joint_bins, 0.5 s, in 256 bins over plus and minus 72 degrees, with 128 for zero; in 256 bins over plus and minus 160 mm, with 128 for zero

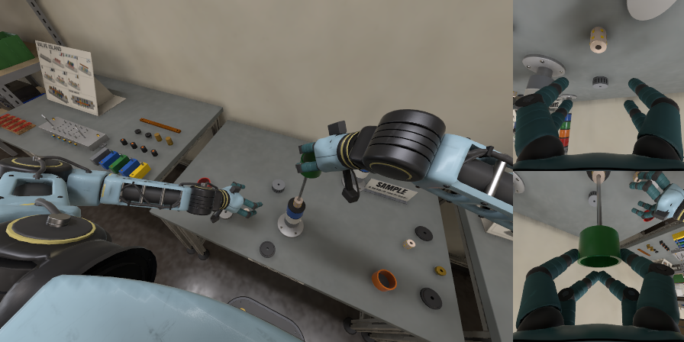R joints 84 32 -76 122 59 -73 -40, 461 42 379, 50 45 -74, -66 75 1, 50, tips 19 -32 130, 19 34 131, -19 5 130, -19 -5 130. L joints 37 72 -82 123 9 -35 -28, 434 206 105, 61 -29 -73, 43 90 0, 81, tips 18 48 131, 19 -48 131, -19 -48 131, -19 48 131. Torso joints 751. Base. Camera 123 32 706, 57 26 -78, 41 -91 0

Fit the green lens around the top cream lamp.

120 129 121 129 116 134 130 80 128 128 128 128 128 128 128 128 128 128 128 128 128 128 128 128 128 128 128 183 128 128 128 128 128 128 128 128 128 128 128 128 128 128 128 128
